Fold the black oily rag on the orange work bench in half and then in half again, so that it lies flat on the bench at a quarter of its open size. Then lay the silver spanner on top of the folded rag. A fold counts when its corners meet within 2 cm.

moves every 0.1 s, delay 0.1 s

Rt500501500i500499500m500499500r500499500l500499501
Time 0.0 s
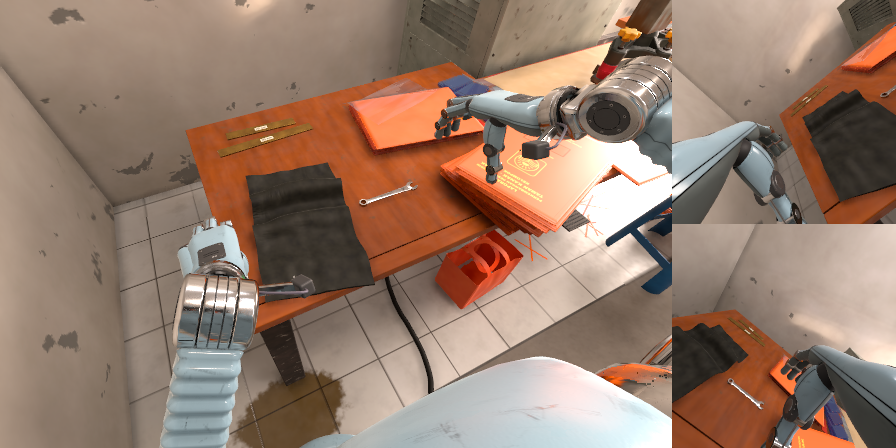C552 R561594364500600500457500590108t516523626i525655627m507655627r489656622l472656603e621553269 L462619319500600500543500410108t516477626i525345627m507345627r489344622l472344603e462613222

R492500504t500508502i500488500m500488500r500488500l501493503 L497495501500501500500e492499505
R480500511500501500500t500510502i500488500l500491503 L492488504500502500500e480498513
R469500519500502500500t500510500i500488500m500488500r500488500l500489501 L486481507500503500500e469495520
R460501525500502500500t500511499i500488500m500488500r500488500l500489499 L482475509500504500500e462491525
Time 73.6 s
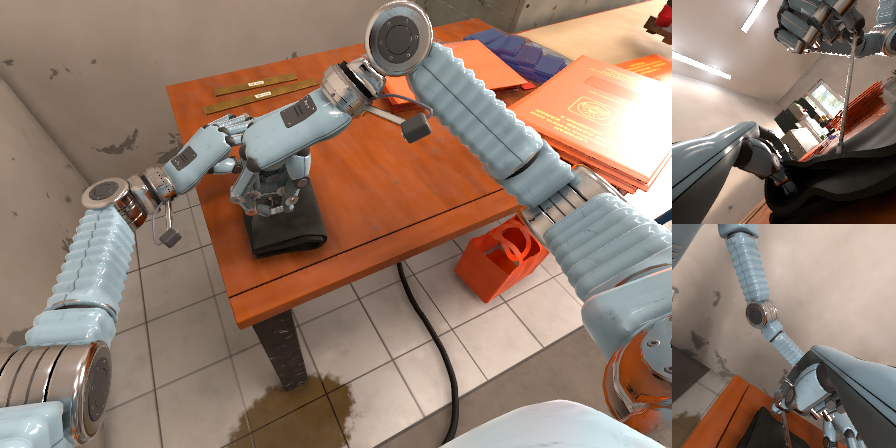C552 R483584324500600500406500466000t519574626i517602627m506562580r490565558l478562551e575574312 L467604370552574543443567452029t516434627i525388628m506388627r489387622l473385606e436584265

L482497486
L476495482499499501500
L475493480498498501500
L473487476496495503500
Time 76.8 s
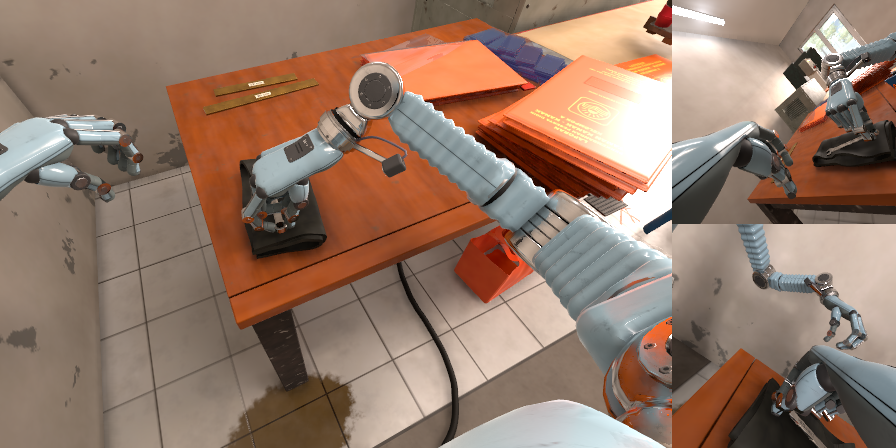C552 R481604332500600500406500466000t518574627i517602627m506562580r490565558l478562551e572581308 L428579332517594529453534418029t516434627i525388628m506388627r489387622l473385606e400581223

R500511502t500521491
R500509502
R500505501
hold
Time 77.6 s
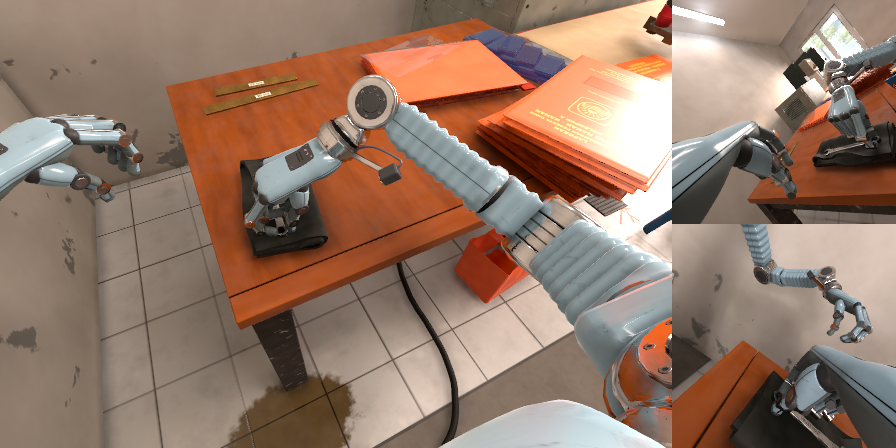C552 R481608334500600500406500466000t518574627i517602627m506562580r490565558l478562551e572583307 L428579332517594529453534418029t516434627i525388628m506388627r489387622l473385606e400581223

R497498505500499500500
R498499503
hold
hold
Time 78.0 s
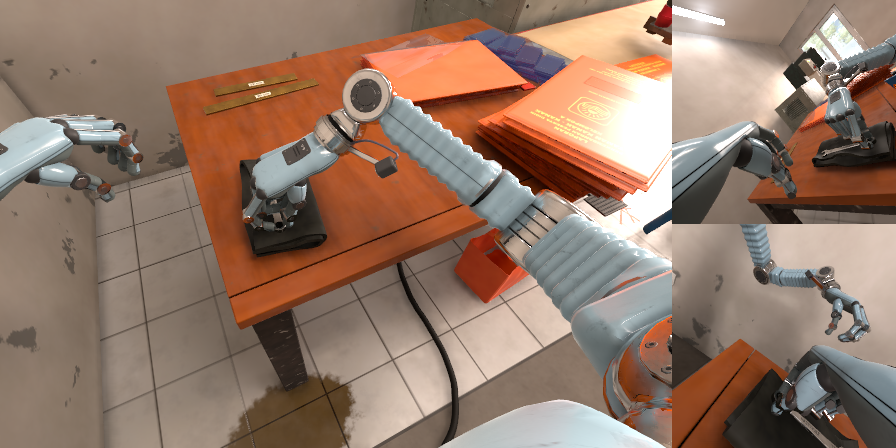C552 R480608336500600500406500465000t518574627i517602627m506562580r490565558l478562551e569582309 L428579332517594529453534418029t516434627i525388628m506388627r489387622l473385606e400581223

Rt500520492i505475492m501499497
Rt499514496i503483495m501500498r500500502l501500502
Rt498496501i501498499m501502500r500499509l501499505
Rt498495500i499509500r500499508l502497508
Rt498490499i500511500m501505502r500499510l501499508
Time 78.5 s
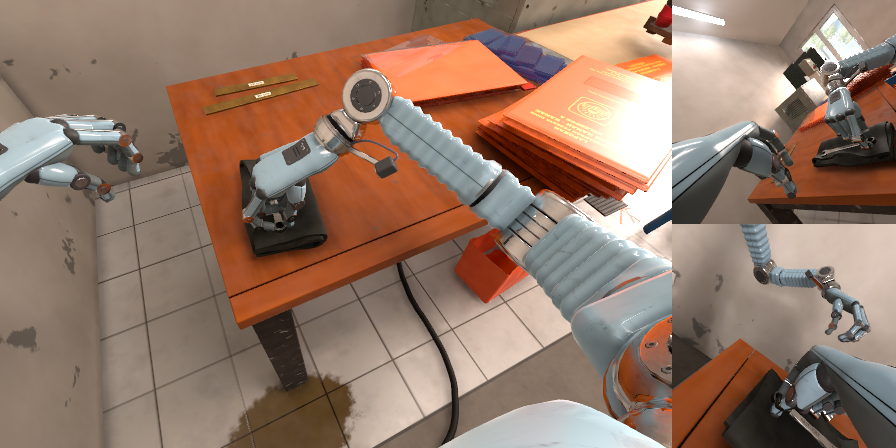C552 R480608336500600500406500465000t518571628i517602627m506563581r490563563l479561555e569582309 L428579332517594529453534418029t516434627i525388628m506388627r489387622l473385606e400581223

Rt498496498i499511500
Rt498496500i500505500m501504501l501501503
Rt499498500i500501500m500502499r500500502l501500502
Rt500498499i500499500
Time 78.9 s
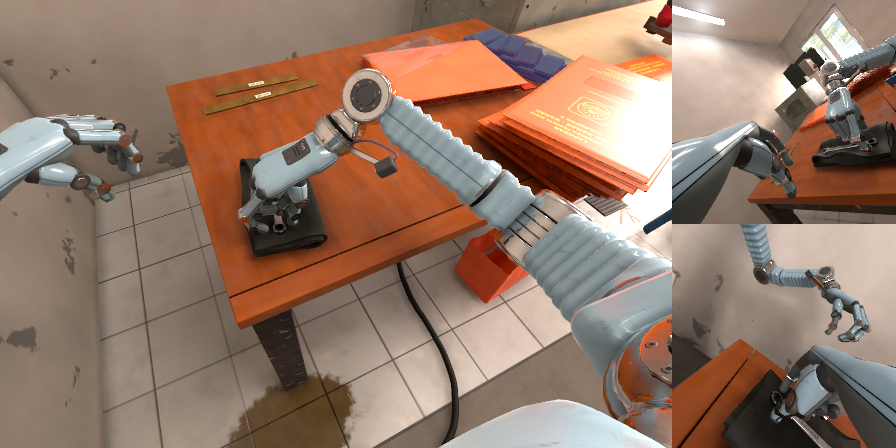C552 R480608336500600500406500465011t516564629i516614627m507569583r490563571l479561562e569582309 L428579332517594529453534418029t516434627i525388628m506388627r489387622l473385606e400581223

Rt501506496m500499499
Rt500505498i500499500
Rt500503500i501493500m500499498r500500499l501500499
Rt499506500i502485498m500499496r500500496l501500497
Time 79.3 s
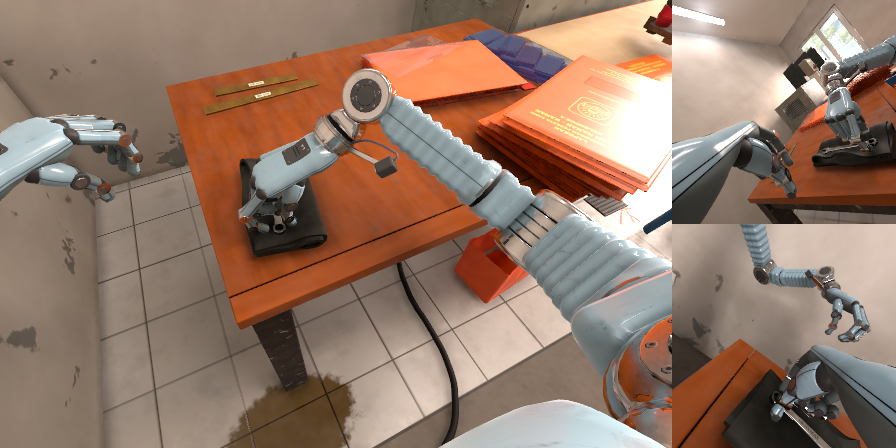C552 R480608336500600500406500465007t518568626i516613627m507570582r490563572l479560562e569582309 L428579332517594529453534418029t516434627i525388628m506388627r489387622l473385606e400581223

Rl501500496
Rt499506499m500499496r500500496l501500496
Rt498495500i498512502m500500501r500500503l500500502
Rt498489500i498519501r500500503l500500502
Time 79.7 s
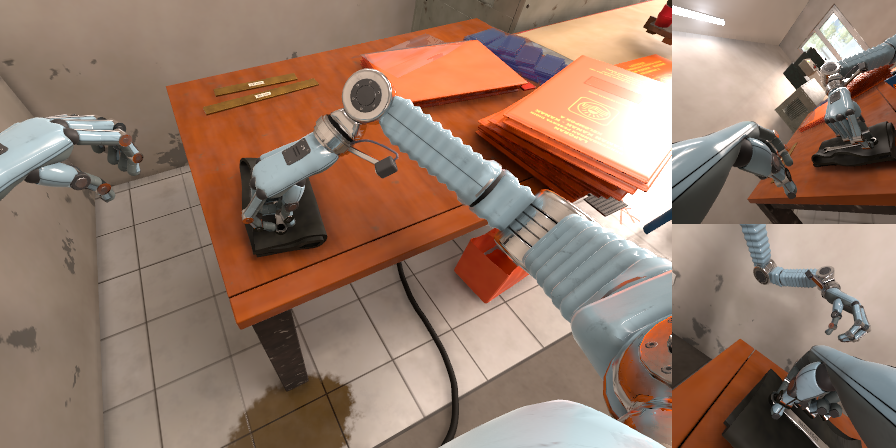C552 R480608336500600500406500465000t517570627i518602626m506569580r491563567l480560558e569582309 L428579332517594529453534418029t516434627i525388628m506388627r489387622l473385606e400581223

Rt498482500i498524500m501501501
Rt499488500i500511500r500501501l501500502
Rt500497501i500502500
Rt501502498i501496500
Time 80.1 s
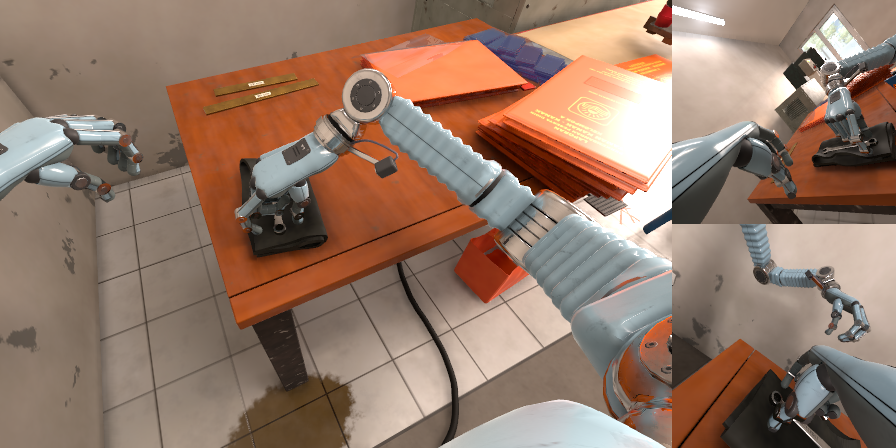C552 R480608336500600500406500465026t515555630i516624627m507569582r491563571l479560562e569582309 L428579332517594529453534418029t516434627i525388628m506388627r489387622l473385606e400581223

Rt501504496i500497500
Rt500498498i500498500
Rt500505500i501488500m500498497r500500498l500500498
Rt499507500i502482498m500499496r500499496l501500496
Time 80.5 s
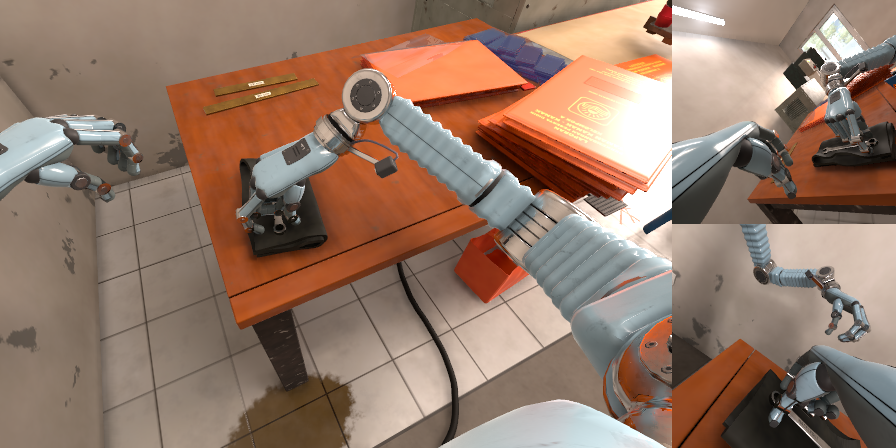C552 R480608336500600500406500465019t517560627i516621627m507570582r491563571l480560563e569582309 L428579332517594529453534418029t516434627i525388628m506388627r489387622l473385606e400581223

Rt499506500i501488499m500499496
Rt499505499i500495499m500499496r499500496l501500496
Rt499493500i499515501m500499501r499500503l500500502
Ri499515501r500500503l500500502
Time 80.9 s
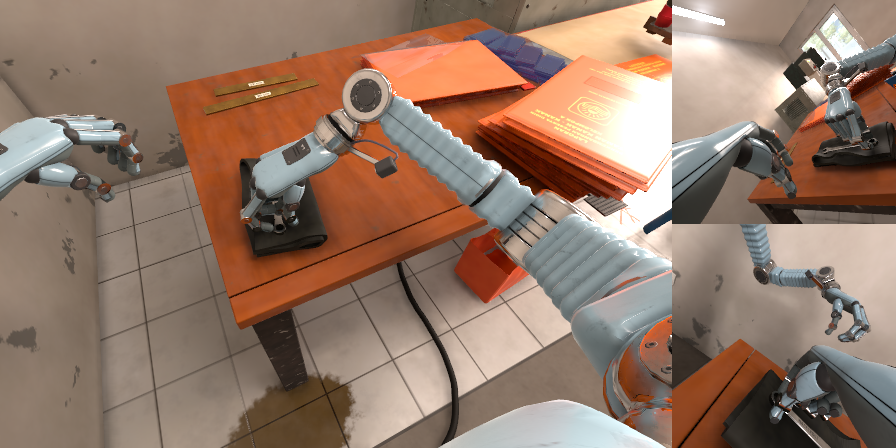C552 R480608336500600500406500465007t518565627i517606626m507570580r491562567l480560558e569582309 L428579332517594529453534418029t516434627i525388628m506388627r489387622l473385606e400581223

Rt499497500i499507501
Rt499492500i500509500r500501502l501500502
Rt499489500i500511500
Rl501500502
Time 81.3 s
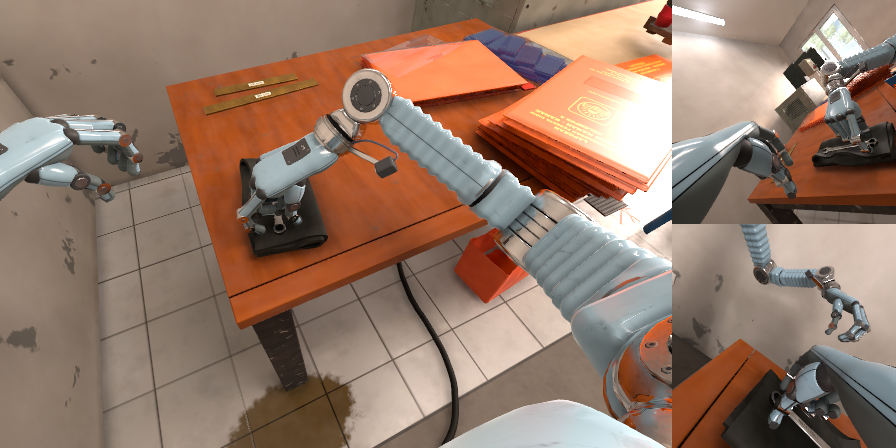C552 R480608336500600500406500465023t517556628i516622627m507569582r491563571l479560561e569582309 L428579332517594529453534418029t516434627i525388628m506388627r489387622l473385606e400581223

hold
hold
Rt499497500
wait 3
R501498500
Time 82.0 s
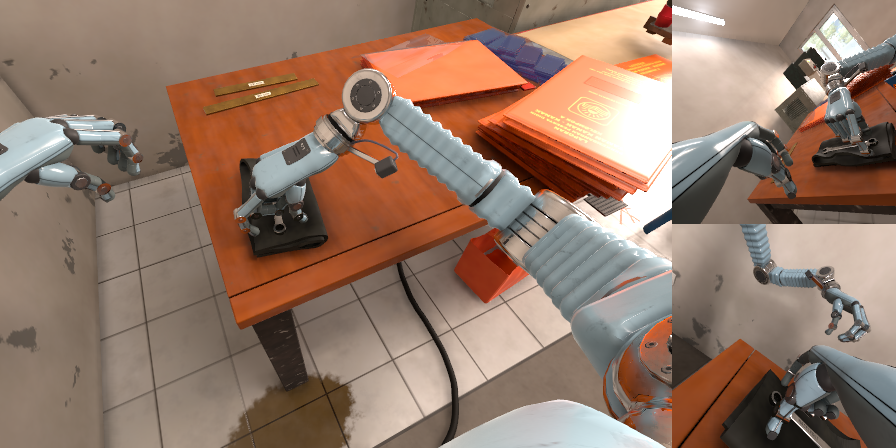C552 R480608336500600500406500465035t516547628i516630627m507569582r491563572l480560563e569582309 L428579332517594529453534418029t516434627i525388628m506388627r489387622l473385606e400581223

R501488500
R500477500t500501500
R501471500
R504469502500502500500
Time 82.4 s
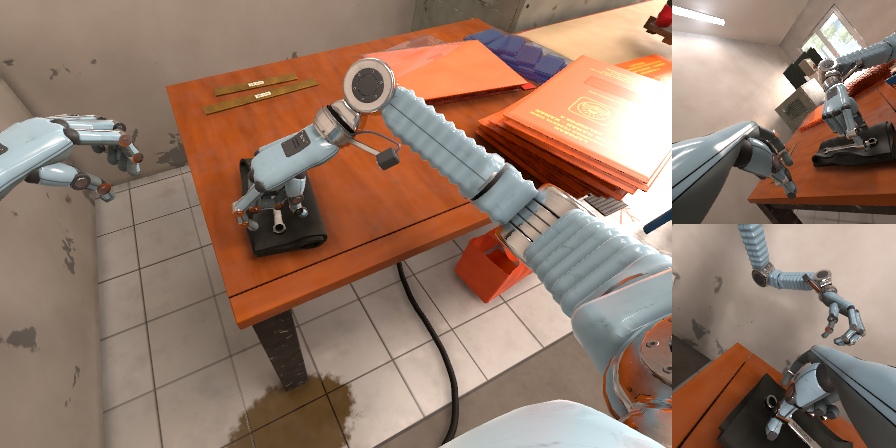C552 R480603336500600500406500465036t516547628i516630627m507569582r491563572l480560563e569580310 L428579332517594529453534418029t516434627i525388628m506388627r489387622l473385606e400581223

R511469507500507500500
R517471511500511500500
R522478513499513500500
R524484515499515500500
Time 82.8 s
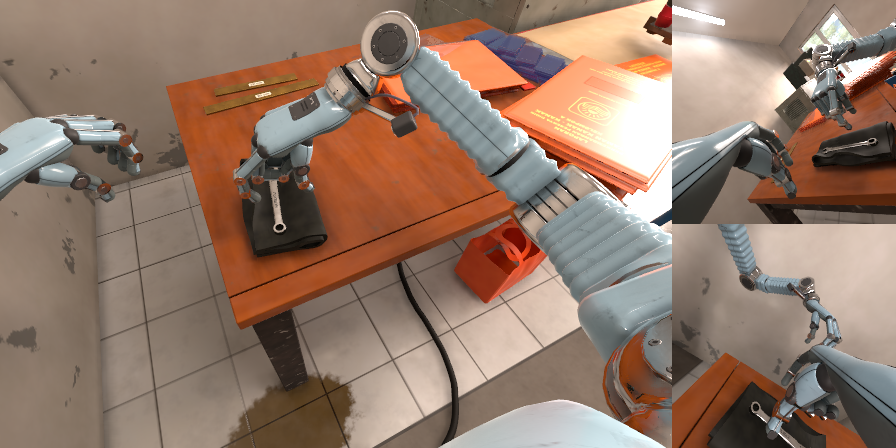C552 R484589339500600501403500474035t516548628i516630627m507569582r491563572l480560563e574574312 L428579332517594529453534418029t516434627i525388628m506388627r489387622l473385606e400581223

R525486516500516500500
R525487516500516500500
R525488516500515500500
R525488516500515500500
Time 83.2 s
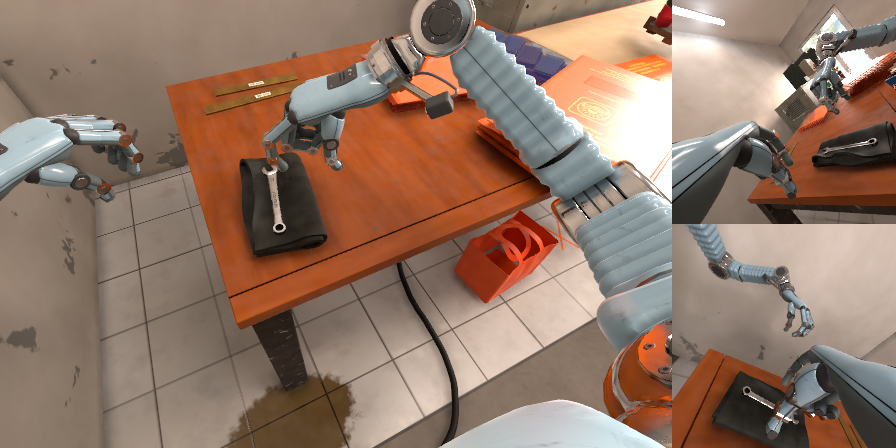C552 R495582346500600500400500498035t516548628i516630627m507569582r491563572l480560563e584571309 L428579332517594529453534418029t516434627i525388628m506388627r489387622l473385606e400581223

R524488516500515500500
R522489514500514500500
R518491512500512500500
R513493508500508499500
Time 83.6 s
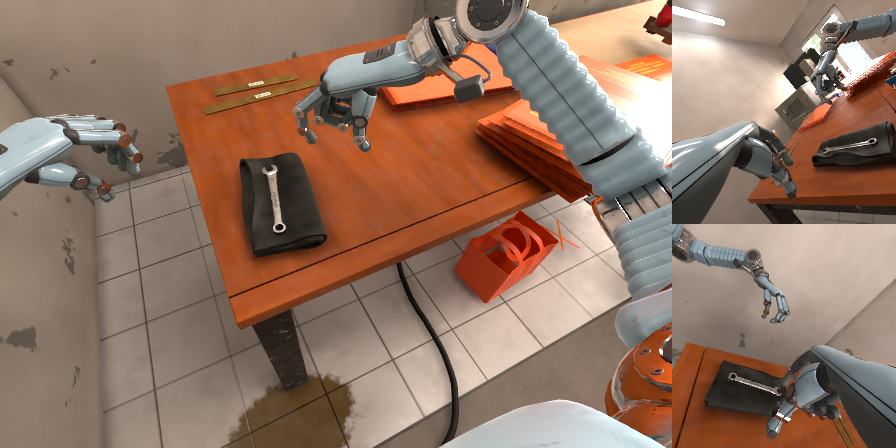C552 R506577353499600500402499521035t516548628i516630627m507569582r491563572l480560563e592568305 L428579332517594529453534418029t516434627i525388628m506388627r489387622l473385606e400581223

R507496504500504499500
hold
hold
hold
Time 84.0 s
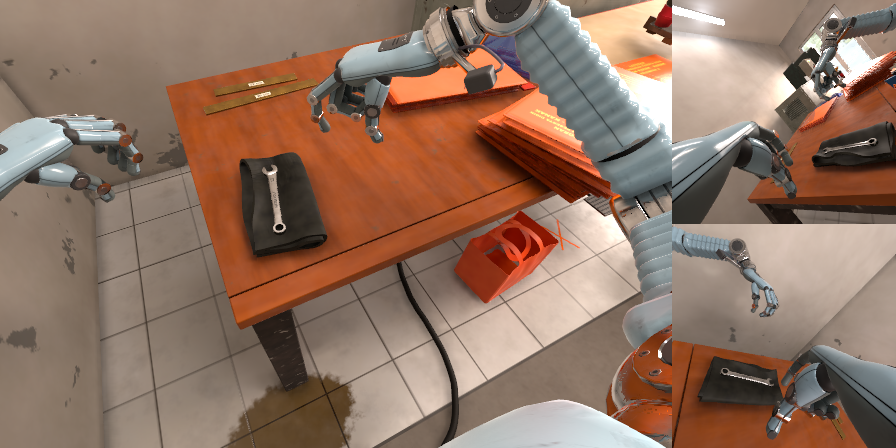C552 R510575355500600500404500529035t516548628i516630627m507569582r491563572l480560563e594566304 L428579332517594529453534418029t516434627i525388628m506388627r489387622l473385606e400581223

hold
hold
hold
hold
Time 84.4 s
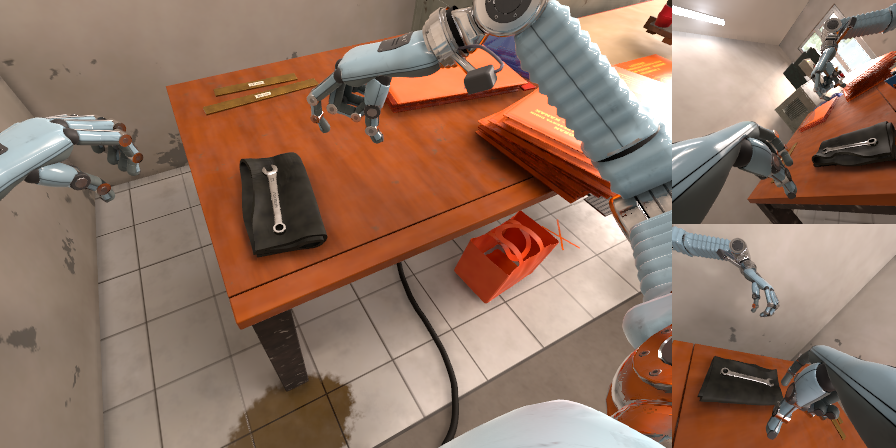C552 R510575355500600500404500529035t516548628i516630627m507569582r491563572l480560563e594566304 L428579332517594529453534418029t516434627i525388628m506388627r489387622l473385606e400581223

hold
hold
hold
hold
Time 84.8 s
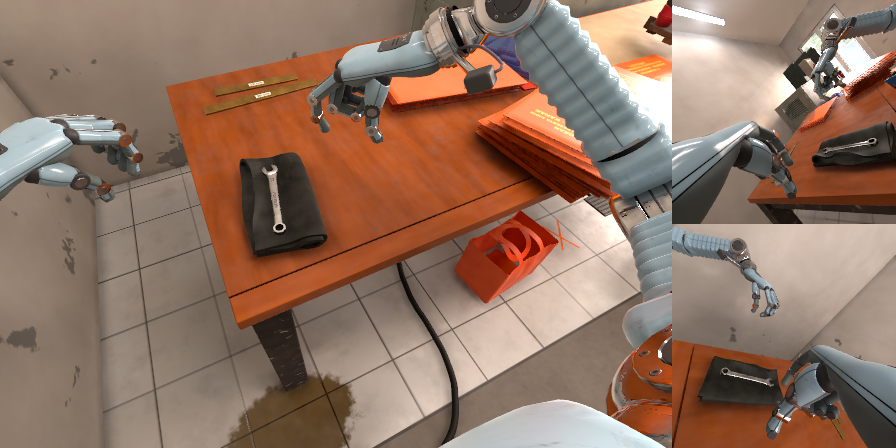C552 R510575355500600500404500529035t516548628i516630627m507569582r491563572l480560563e594566304 L428579332517594529453534418029t516434627i525388628m506388627r489387622l473385606e400581223

done
